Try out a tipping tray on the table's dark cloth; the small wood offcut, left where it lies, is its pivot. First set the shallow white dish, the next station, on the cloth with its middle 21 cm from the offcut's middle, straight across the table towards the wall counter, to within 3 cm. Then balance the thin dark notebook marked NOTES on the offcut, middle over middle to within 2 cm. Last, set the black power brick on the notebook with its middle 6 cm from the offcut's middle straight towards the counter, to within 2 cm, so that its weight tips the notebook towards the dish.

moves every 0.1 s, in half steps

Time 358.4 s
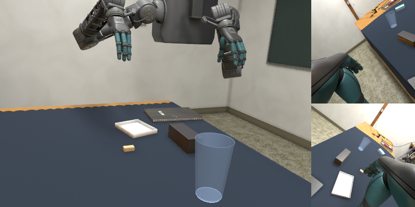C514 R473519486500600500536500407096t515488623i521606624m504606625r487607622e416506577 L575522517500600500464500593096t515512623i521394624m504394625r487393622e603538593

hold
Rt500498499i500502499
Rt500492497i500509496m500505498r500503499
Rt499485492i500518489m500512493r500509495
Rt499481487i500521485m500520486r500515490
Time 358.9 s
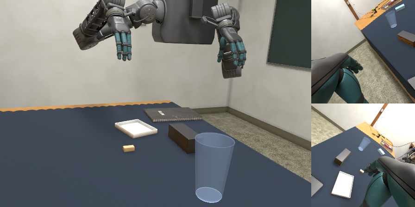C514 R473519486500600500536500407096t515483621i521609623m504609624r487608621e416506577 L575522517500600500464500593096t515512623i521394624m504394625r487393622e603538593

Rt500484488i500515489m500515489r500516488
Rt499491491i500509491m500510491
Ri500504496m500506495r500508493
Rr500506495
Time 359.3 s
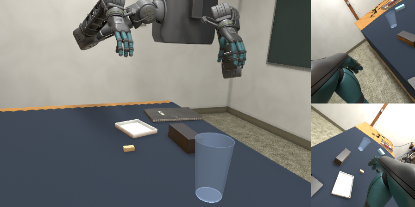C514 R473519486500600500536500407096t514464607i521629608m504628610r487627608e416506577 L575522517500600500464500593096t515512623i521394624m504394625r487393622e603538593

Rt501500500i500499501m500500501r500502499
R501504497500504500500t502508507i500488510m500488510r500489509
R504510492500510500500t501512510i500487510
R508518488500516500500t501512509i500486510m500487509r500488509
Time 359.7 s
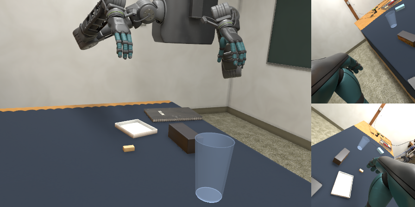C514 R473519486500600500534500406096t515468611i521623613m504623615r487623611e416506576 L575522517500600500464500593096t515512623i521394624m504394625r487393622e603538593

R509526484500522500500t500508505i500494504m500494504r500495504
R511532479500528500500t500505502i500496502m500496502r500496503
R512536476500532500500t500503502i500498501m500498501r500498501
R514538474500534500500t500500501i500497502m500498501
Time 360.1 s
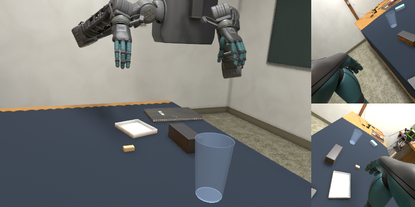C514 R476526481500600500513500401096t515480618i521613620m504614621r487614618e416503573 L575522517500600500464500593096t515512623i521394624m504394625r487393622e603538593

R514538474500536500500t500505501i500492503m500495501
R514538474498534501500t500498499i500501500m500501500
R514538475498534501500t500500499i500503499m500501500e508476459
R514538475500534500500t500499500e518496457
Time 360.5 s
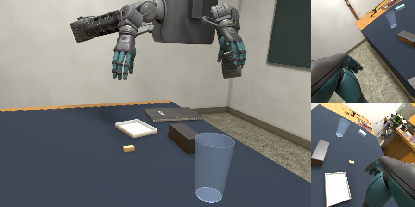C514 R479535476500600500487500401096t515480619i521612621m504613622r487614618e417497564 L575522517500600500464500593096t515512623i521394624m504394625r487393622e603538593

R512538474500536500500e531530463
R514540475500534500500e543554467
R517540477500534500500e548560469
R516540475500534500500
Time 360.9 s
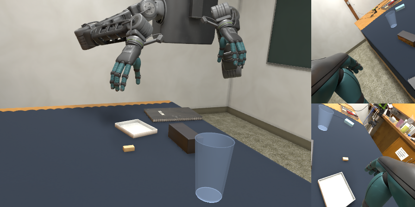C514 R481543470500600500461500408096t515481619i521613621m504613622r487614618e426507556 L575522517500600500464500593096t515512623i521394624m504394625r487393622e603538593

R514538475500534500500
R514538475498534501500
R514540475498534501500
R514540475500532500500
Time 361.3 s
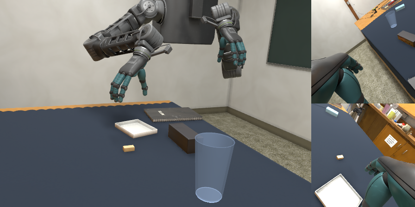C514 R485552464500600500438500421096t515481619i521613621m504613622r487614618e438517550 L575522517500600500464500593096t515512623i521394624m504394625r487393622e603538593

R512538476500532500500
R511540479501528502500
R511542483501522502500
R508538488498518501500
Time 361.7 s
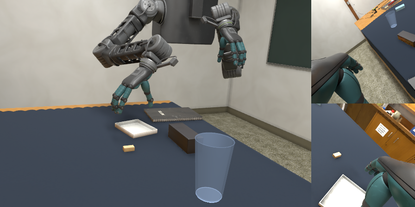C514 R487561459500600501423500436096t515481619i521613621m504613622r487614618e449523546 L575522517500600500464500593096t515512623i521394624m504394625r487393622e603538593

R504534494498512501500
R500522496500506500500
R499510498
hold
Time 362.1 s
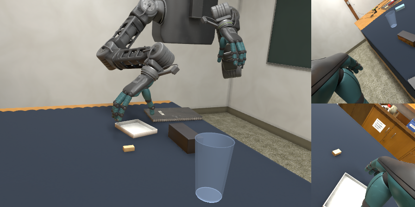C514 R488566458500600500419500441096t515481619i521613621m504613622r487614618e452525545 L575522517500600500464500593096t515512623i521394624m504394625r487393622e603538593

hold
R500502500
R501514502
R500530504
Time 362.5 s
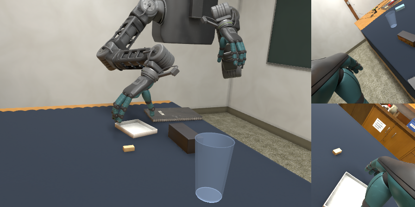C514 R488568458500600500419500441096t515481619i521613621m504613622r487614618e452525546 L575522517500600500464500593096t515512623i521394624m504394625r487393622e603538593

R501542508
R501546508
R500538504
R498524501e499500503
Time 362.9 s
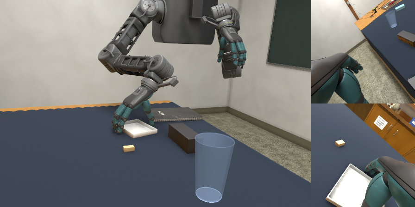C514 R488577460500600500419500441096t515481619i521613621m504613622r487614618e453527548 L575522517500600500464500593096t515512623i521394624m504394625r487393622e603538593

R500514500
R500512500
R501512502m501501500
hold
hold
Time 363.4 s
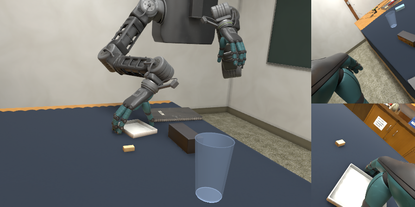C514 R488577459499600499419499441096t515481619i521613621m503613621r487614618e453527548 L575522517500600500464500593096t515512623i521394624m504394625r487393622e603538593

R500500504t500512505i500487505m501490504r500488504
R500490504
R499490503t500511504i500489503m500489503r500490503
R500494500t500507502i500492501m500491502r500493501
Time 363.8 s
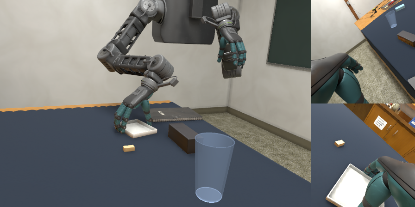C514 R488576460500600500419500441094t515492624i521600625m504602625r487602621e452527548 L575522517500600500464500593096t515512623i521394624m504394625r487393622e603538593

Rt500495498i500499500m500493500r500494500
Rm500494500r500495500
Rt500499500i500496501m500499500r500494500
Rt500507502i500493501m500500501
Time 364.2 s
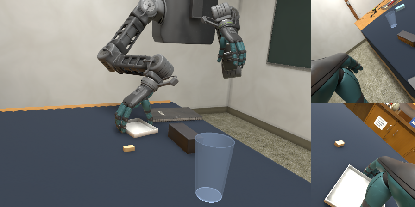C514 R488575460500600500419500441095t515487622i521597626m504597625r487595621e452527548 L575522517500600500464500593096t515512623i521394624m504394625r487393622e603538593

R500498500t500514503i500490501m500499500
R500496500t500514503i500492501m500497500
R500490500t500517504i500487500m500493500r500496501
R500480500t500517504m500493500
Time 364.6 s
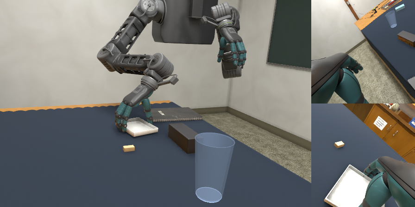C514 R488574460500600500419500441091t515488623i521594625m504595625r487595622e452526548 L575522517500600500464500593096t515512623i521394624m504394625r487393622e603538593

R499468498
R499458498m500496500r500498500
R500454500
R500458500
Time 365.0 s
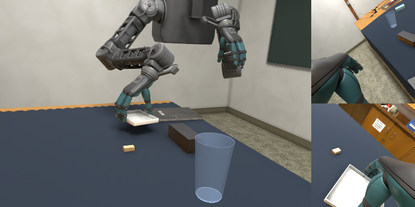C514 R488565460500600500419500441091t515488623i521594625m504595625r487595622e451525546 L575522517500600500464500593096t515512623i521394624m504394625r487393622e603538593

R500466500
R500474500
R500486500
hold
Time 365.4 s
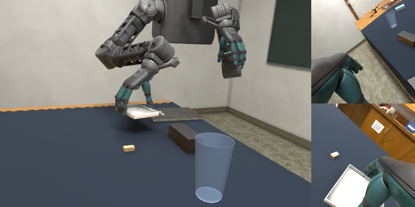C514 R487560460500600500419500441091t515488623i521594625m504595625r487595622e451524545 L575522517500600500464500593096t515512623i521394624m504394625r487393622e603538593

hold
B501500500
B508500500
B520500500
B534500500
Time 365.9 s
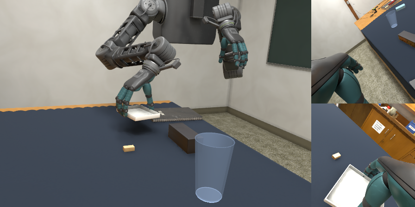C514 R489561456500600500419500441091t515488623i521594625m504595625r487595622e452524542 L577523513500600500464500593096t515512623i521394624m504394625r487393622e605538590

B546500501
B554500501
B559500501
B559500501
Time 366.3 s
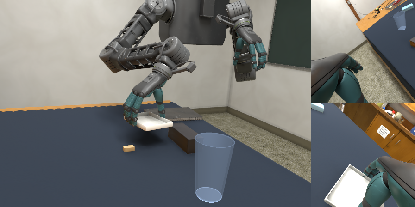C514 R499560432500600500419500441091t515488623i521594625m504595625r487595622e460524521 L586522489500600500464500593096t515512623i521394624m504394625r487393622e613538569

B556500501
B549499500
B538499500
Rt499518504r501498500 B525500500
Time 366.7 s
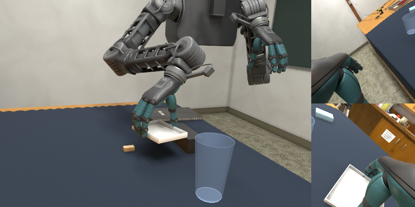C514 R506560412500600500420500441091t515488623i521594625m504595625r487595622e468524500 L593522470500600500464500593096t515512623i521394624m504394625r487393622e620538548

B511500500
hold
hold
R499500503
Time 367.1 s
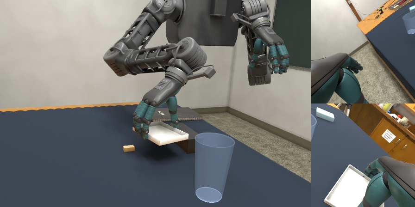C514 R506561413500600500420500441091t515488623i521594625m504595625r488595622e469524497 L593522470500600500464500593096t515512623i521394624m504394625r487393622e621538546

hold
hold
hold
hold
